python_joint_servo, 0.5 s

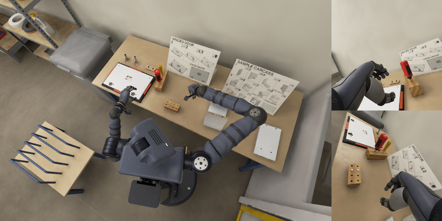R joints 114 47 -122 113 76 -42 40, 534 -150 211, -2 -2 -100, 85 53 -3, 11, tips 15 29 125, 15 65 126, 7 44 74, -10 40 66, -22 39 60. L joints -4 20 16 137 38 -57 9, 497 260 242, 61 -31 -73, -78 -4 -63, 50, tips 15 -14 124, 21 -79 125, 4 -79 126, -13 -79 122, -28 -81 109. Torso joints 721. Base. Camera -47 -170 1282, 38 16 -91, 15 -98 -11
right.servo_j([1.983, 0.828, -2.132, 1.967, 1.327, -0.727, 0.706])
right.gripper.move(0.011)
right.move_thumb(0.015, 0.029, 0.125)
right.move_index(0.015, 0.065, 0.126)
right.move_middle(0.007, 0.044, 0.074)
right.move_ring(-0.010, 0.040, 0.066)
right.move_little(-0.022, 0.039, 0.060)
left.servo_j([-0.078, 0.349, 0.282, 2.385, 0.661, -0.988, 0.157])
left.gripper.move(0.050)
left.move_thumb(0.015, -0.014, 0.124)
left.move_index(0.021, -0.079, 0.125)
left.move_middle(0.004, -0.079, 0.126)
left.move_ring(-0.013, -0.079, 0.122)
left.move_little(-0.028, -0.081, 0.109)
torso.move(0.721)
base.move(0.000, 0.000, 0.000)

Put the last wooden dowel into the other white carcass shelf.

right.servo_j([1.763, 0.543, -2.075, 1.909, 0.931, -0.781, 1.205])
right.move_middle(0.006, 0.044, 0.074)
right.move_little(-0.021, 0.039, 0.059)
left.servo_j([-0.076, 0.350, 0.282, 2.386, 0.662, -0.990, 0.158])
left.move_thumb(0.015, -0.013, 0.124)
